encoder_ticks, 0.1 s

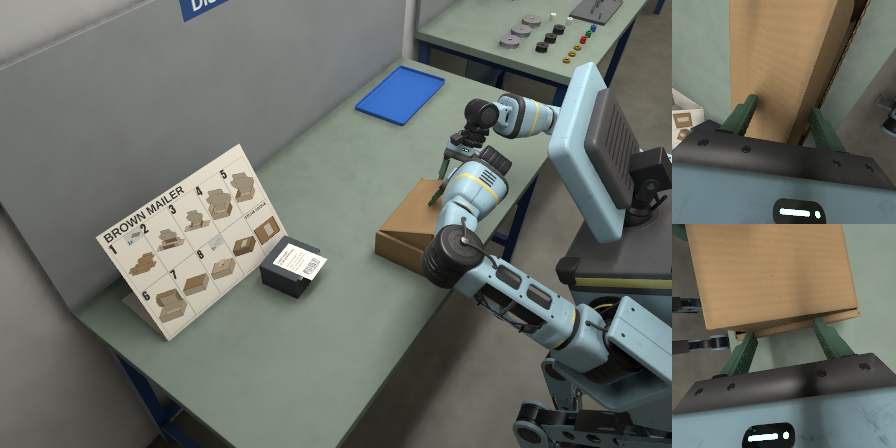R joints 117 41 -71 91 106 -82 -42, 567 -139 95, -1 51 -86, 100 3 0, 79. L joints 143 13 -95 99 84 -86 -1, 532 -3 125, 41 2 -91, -91 -3 -41, 72. Torso joints 305. Base. Camera 179 958 1102, 41 -56 -72, -82 -58 -2
3381,2511,1241,3080,3249,1114,1574,79,3670,2193,968,3180,3003,1067,2034,72,305,0,0,2048

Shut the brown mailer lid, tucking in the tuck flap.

3377,2510,1236,3084,3240,1119,1576,79,3648,2189,992,3130,3082,1043,1983,95,304,0,0,2048
